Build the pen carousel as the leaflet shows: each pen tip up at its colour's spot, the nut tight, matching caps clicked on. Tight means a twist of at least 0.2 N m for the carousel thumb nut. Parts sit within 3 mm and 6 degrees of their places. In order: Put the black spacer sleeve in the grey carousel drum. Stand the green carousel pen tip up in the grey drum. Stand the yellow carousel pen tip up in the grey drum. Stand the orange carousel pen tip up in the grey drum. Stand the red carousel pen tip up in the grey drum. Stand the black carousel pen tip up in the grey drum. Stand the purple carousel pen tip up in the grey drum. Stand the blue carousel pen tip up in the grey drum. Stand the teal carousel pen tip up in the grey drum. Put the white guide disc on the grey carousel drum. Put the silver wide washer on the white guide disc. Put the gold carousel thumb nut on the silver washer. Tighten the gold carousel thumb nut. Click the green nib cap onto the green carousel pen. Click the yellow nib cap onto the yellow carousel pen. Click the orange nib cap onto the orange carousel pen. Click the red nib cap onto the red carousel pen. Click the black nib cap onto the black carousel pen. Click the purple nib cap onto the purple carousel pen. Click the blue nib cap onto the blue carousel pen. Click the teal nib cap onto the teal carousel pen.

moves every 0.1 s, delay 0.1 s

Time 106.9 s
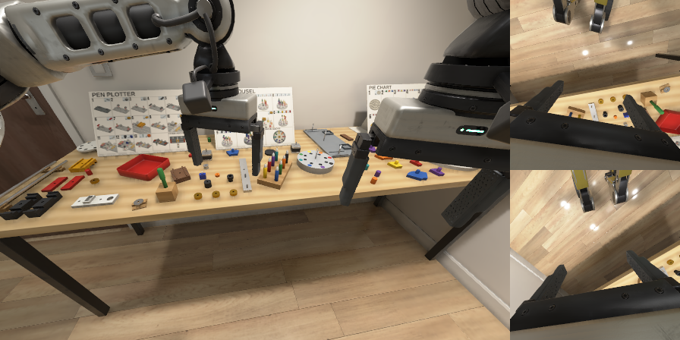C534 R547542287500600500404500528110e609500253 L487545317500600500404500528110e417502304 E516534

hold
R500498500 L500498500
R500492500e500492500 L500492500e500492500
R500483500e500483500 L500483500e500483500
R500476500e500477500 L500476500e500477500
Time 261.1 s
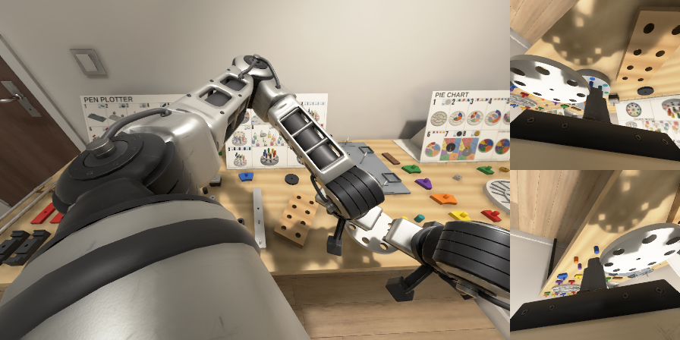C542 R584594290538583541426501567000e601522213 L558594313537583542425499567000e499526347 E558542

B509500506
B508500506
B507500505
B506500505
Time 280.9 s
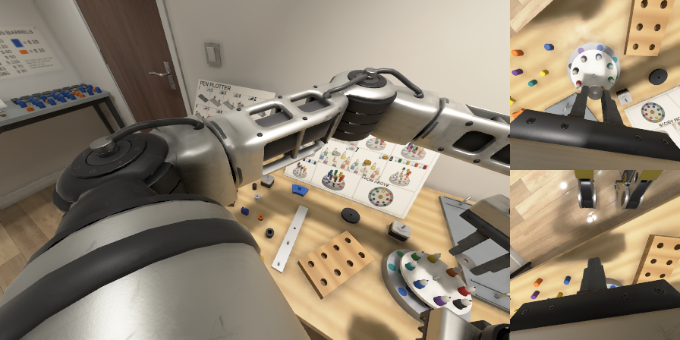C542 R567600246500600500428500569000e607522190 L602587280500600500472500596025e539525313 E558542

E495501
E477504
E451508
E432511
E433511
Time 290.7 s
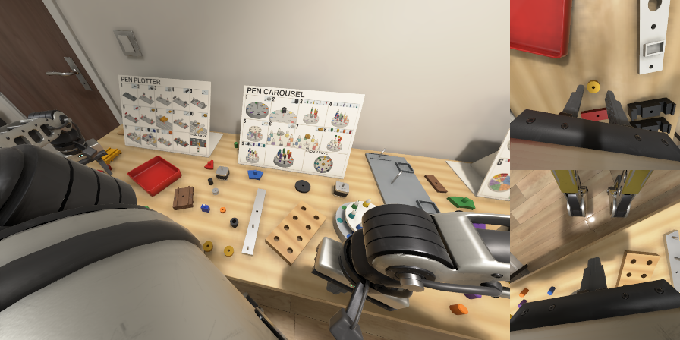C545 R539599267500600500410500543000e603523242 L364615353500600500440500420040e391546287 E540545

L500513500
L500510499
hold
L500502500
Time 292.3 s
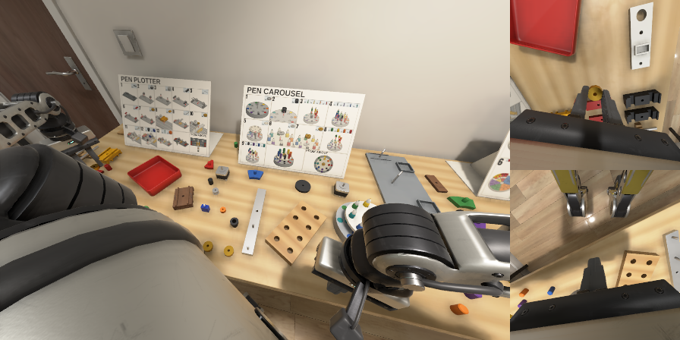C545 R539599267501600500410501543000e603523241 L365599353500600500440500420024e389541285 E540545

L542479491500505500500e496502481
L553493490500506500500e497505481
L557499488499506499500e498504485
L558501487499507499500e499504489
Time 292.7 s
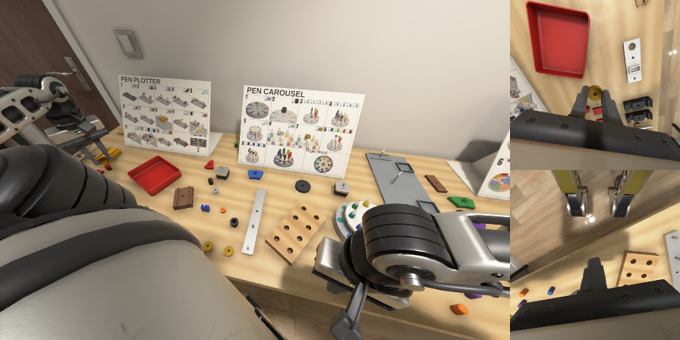C545 R539599267500600500410501543000e603523241 L383591349499600500434500425024e388540278 E540545

L558501488500507499500e500503495
L558501488500507499500e500503497
L558501488500506499500e501502504
L558501488499506499500e501500509
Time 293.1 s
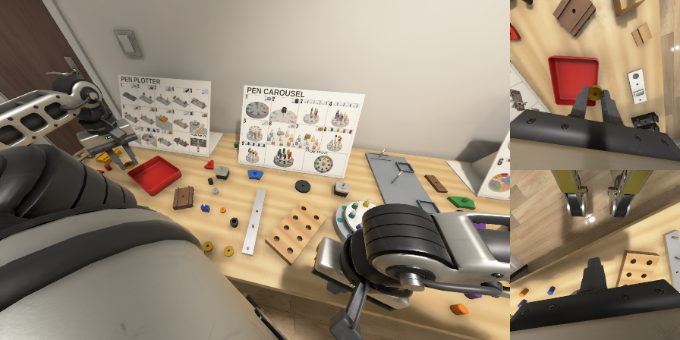C545 R539599267501600500410500543000e603523242 L407591344499600500427500431024e387541275 E540545

L558501488499507499500e502500514
R500500500 L557500488500507499500e503499518
L557500488500507499500e505497524
L557500488499507499500e507494531
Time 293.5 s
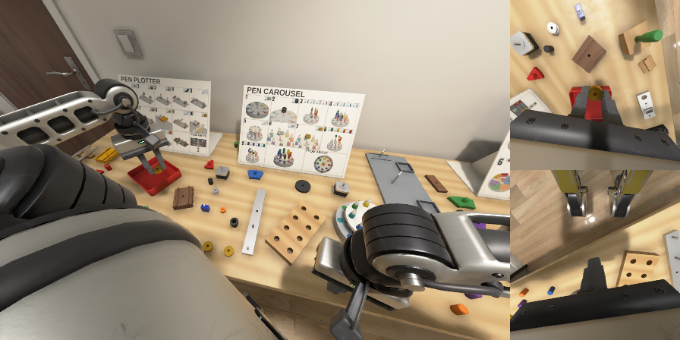C545 R539599267501600500410501543000e603523242 L434591338499600500420499440024e389541283 E540545

L558500488500507499500e510492536
L557501488500506499500e514492540
L557500488500506499500e519489545
L557500489500507499500
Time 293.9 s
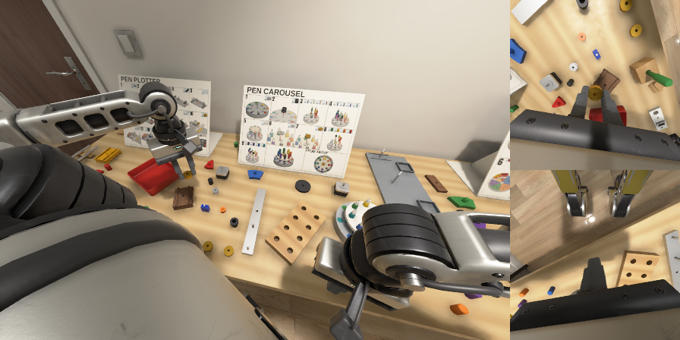C545 R539599267501600500410501543000e603523242 L458591333500600500415500447024e395537300 E540545

L556500488500507500500
L556499488500507500500
L556500488499506499500
L557500489499506499500e552481544
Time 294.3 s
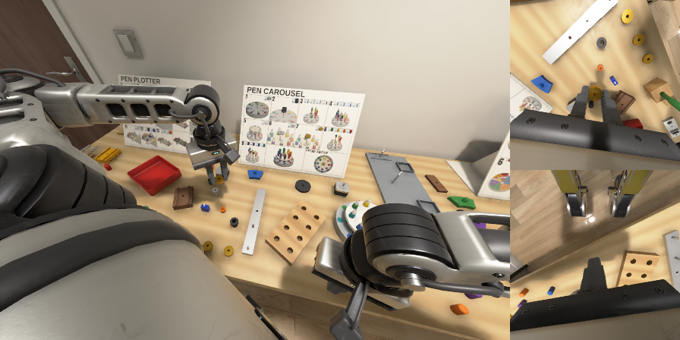C545 R539599267501600500410501543000e603523242 L479591329499600500411499455024e406531316 E540545

L557500489500507499500
L557499489501507499500
L557499488500506499500
L557499489500506499500
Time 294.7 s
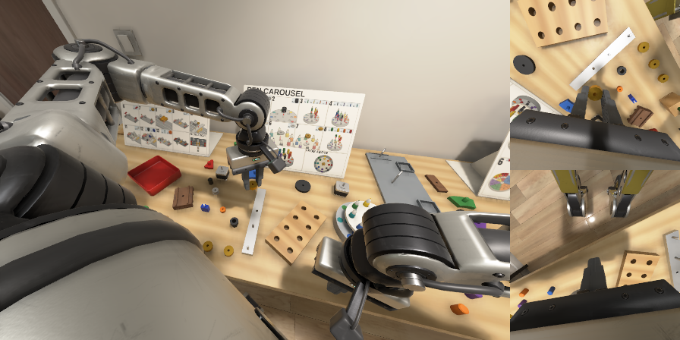C545 R539599267501600500410501543000e603523242 L506591323499600500406499465024e436523336 E540545

L557500489500507499500
L556500488500507499500e562494507
L556499489500507499500e560496502
L557499489500506499500e559498497
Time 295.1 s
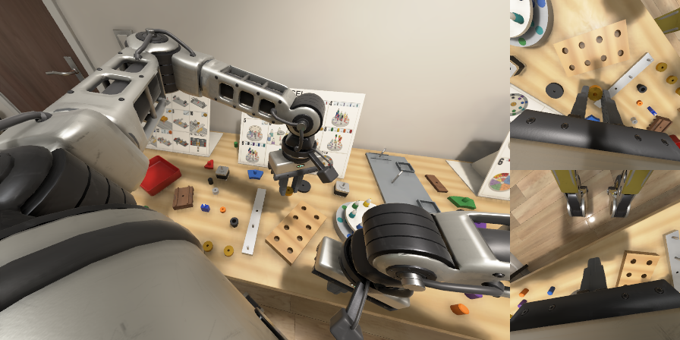C545 R539599267501600500410501543000e603523241 L527591319500600500404500473024e456521340 E540545

L556500489500506500500e557502493
L556500489500507500500e556502488
L556500489500507499500
L544499491500505499500
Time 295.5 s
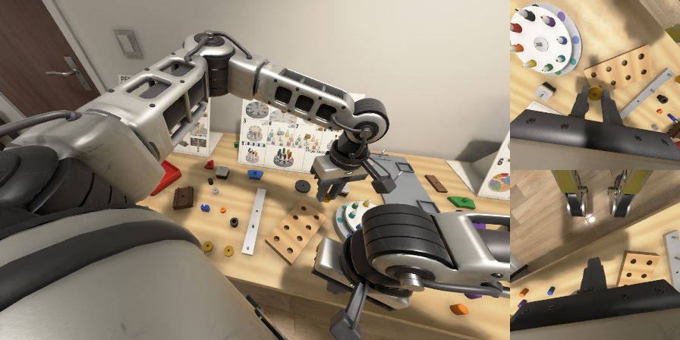C545 R539599267501600500410501543000e603523242 L551591314499600500402499482024e481521337 E540545

L522499496
L505500500500501499500
hold
hold
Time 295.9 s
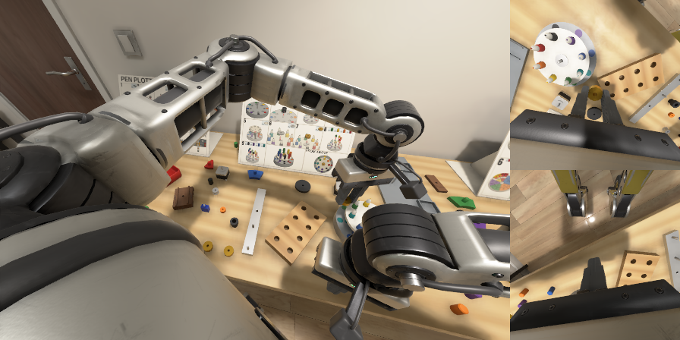C545 R539599267501600500410501543000e603523241 L559591312500600500401500486024e492522333 E540545

hold
L523499496500502500500
L545501491500505500500
L551507488500506500500
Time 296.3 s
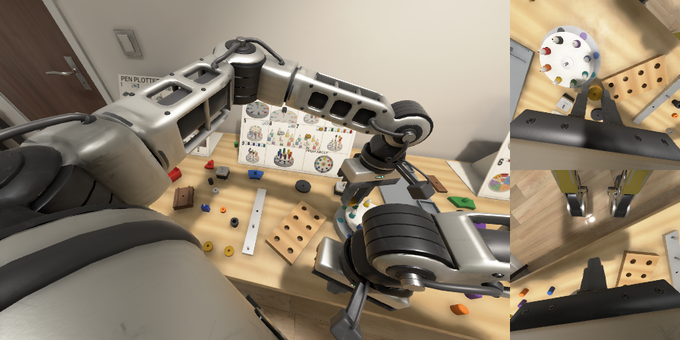C545 R539599267501600500410501543000e604523241 L566591311500600499401500488024e495523332 E540545

L543514491501505499500
L526518495501503499500
L511518498
L503511500
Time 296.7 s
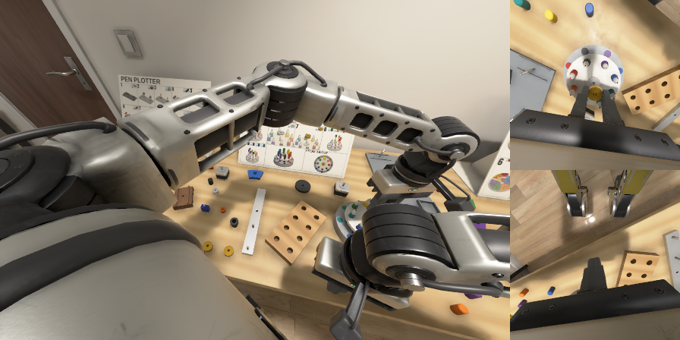C545 R539599267500600500410500543000e603523242 L580597308500600500400500494024e510528322 E540545

hold
hold
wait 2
L500504501
L500508501
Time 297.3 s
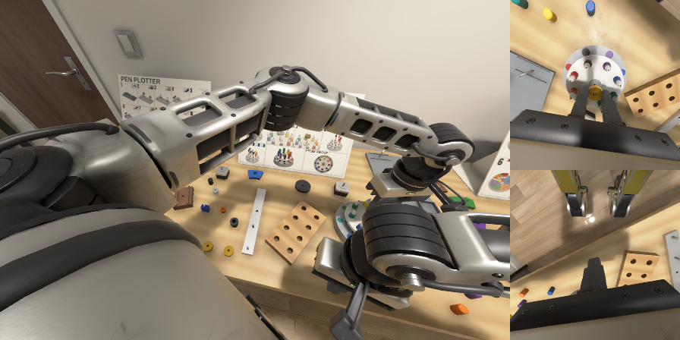C545 R539599267500600500410500543000e603523241 L581599308500600500400500494024e511530321 E540545

L500511500
L500511500
L500510500
L500507500
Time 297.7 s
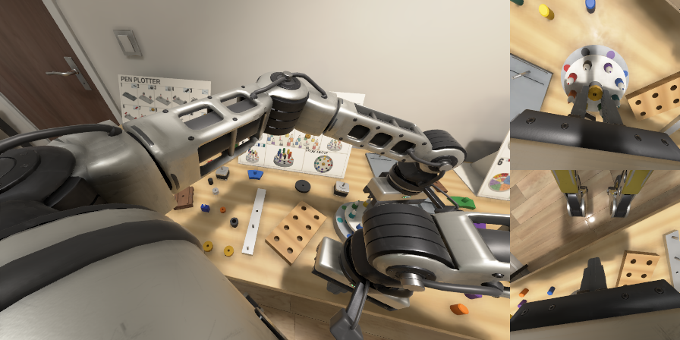C545 R539599267500600500410500543000e603523241 L581603308500600500400500494024e511532321 E540545

L500504500
hold
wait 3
L500502500
L500501500500504500500
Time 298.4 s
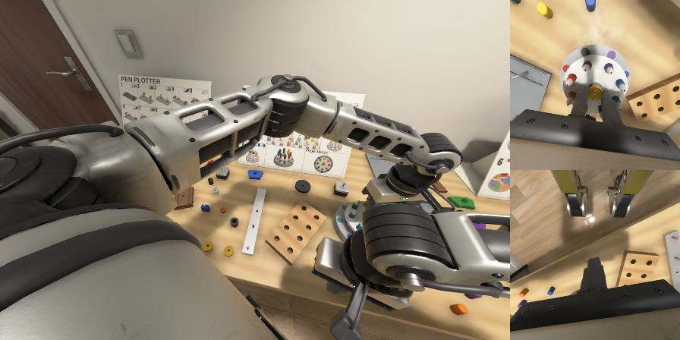C545 R539599267501600500410500543000e603523242 L581604308500600500400500494024e512533320 E540545

L500501500500523500500
L500501500500543500500
L500501499500553500500
L500501499500555500500
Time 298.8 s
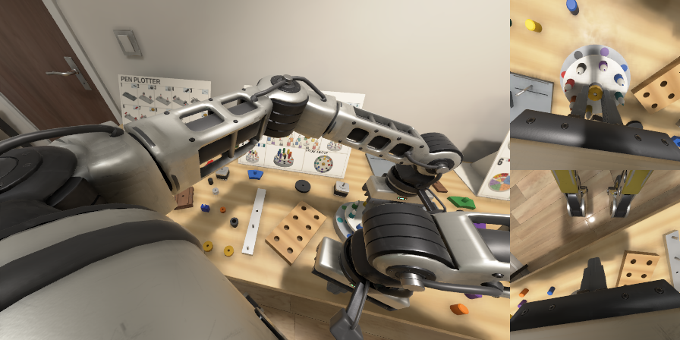C545 R539599267500600500410500543000e603523242 L581604308500600500406500535024e511533321 E540545

L500501499500555500500
L500501499500555500500
L500501499500555500500
L500501499500552500500
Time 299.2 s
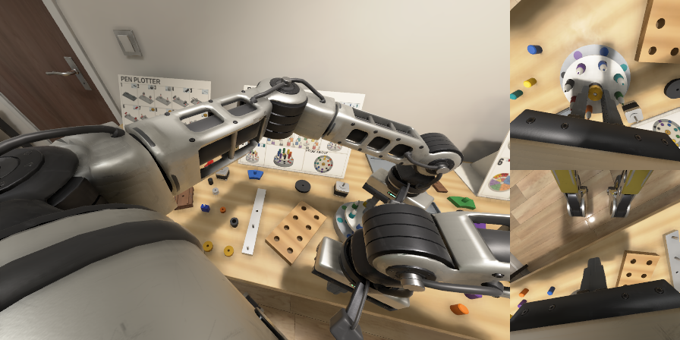C545 R539599267500600500410500543000e603523241 L581604308500600500451500587024e511534321 E540545

L499501499500533500500
L499500499500513500500
hold
hold
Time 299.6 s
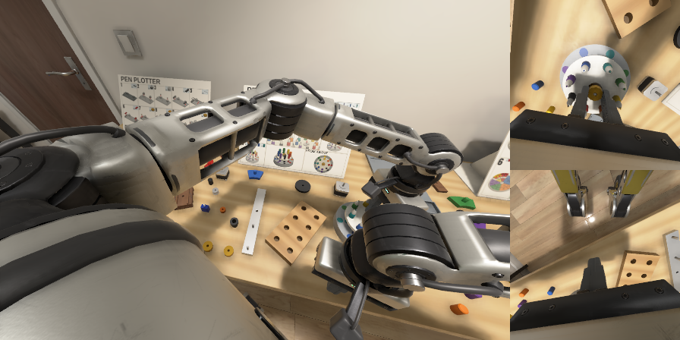C545 R539599267500600500410500543000e603523241 L581604308500600500499500600024e511534321 E540545

L499501500500499501510
L499500500500499501509
L501499500500496500500
L501499500500478499500
